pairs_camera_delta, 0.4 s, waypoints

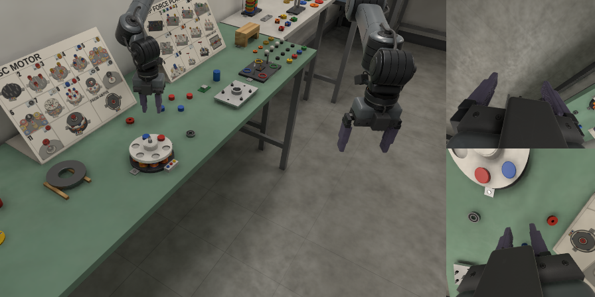R -239 -136 1225, -3 76 65, -100 -6 2, 38. L 338 -8 883, -3 76 65, -100 -2 -2, 94. Base. Camera 788, 3 -76 -65

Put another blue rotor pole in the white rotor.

R: position x=+10 y=-63 z=+84 rotation rx=-0.3 ry=+7.6 rz=+6.0 | L: rotation rx=+0.0 ry=+0.0 rz=+0.0 | base forward=+0 left=+0 turn_left=+0.0
